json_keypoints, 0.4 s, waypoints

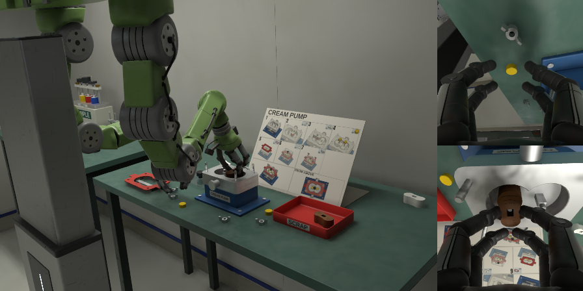R 504 -29 979, 37 0 -93, 1 100 0, 23, tips 18 -19 147, 18 20 146, -18 10 143, -18 -10 143. L 360 137 910, -10 -37 -93, 96 -28 0, 40, tips 18 28 147, 18 -28 146, -18 -27 147, -18 28 146. Base. Camera -458 -998 1465, 65 71 -29, 72 -69 -7
{"right": {"points": [459.8, -29.1, 1090.5, 504.2, -50.6, 979.1, 504.6, -7.8, 979.2], "thumb": [18.3, -18.8, 146.8], "index": [18.4, 20.0, 146.4], "middle": [-18.4, 10.0, 143.2], "ring": [-18.4, -10.2, 143.4]}, "left": {"points": [372.7, 180.5, 1020.6, 388.9, 128.3, 909.7, 331.8, 144.9, 909.5], "thumb": [18.1, 27.7, 146.5], "index": [18.4, -27.8, 146.1], "middle": [-18.4, -27.4, 146.5], "ring": [-18.4, 27.5, 146.4]}, "base": [0.0, 0.0, 0.000]}

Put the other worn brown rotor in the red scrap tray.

{"right": {"points": [460.5, -28.1, 1120.4, 505.1, -42.1, 1009.0, 505.3, -14.3, 1009.0], "thumb": [18.3, -12.3, 144.4], "index": [18.4, 12.0, 144.2], "middle": [-18.4, 13.0, 144.4], "ring": [-18.4, -13.0, 144.1]}, "left": {"points": [395.1, 273.6, 1029.8, 409.1, 221.3, 918.7, 352.6, 240.3, 918.6], "index": [18.4, -27.6, 146.6], "middle": [-18.4, -27.6, 146.5], "ring": [-18.4, 27.9, 146.4]}, "base": [-0.1, 0.1, 0.000]}
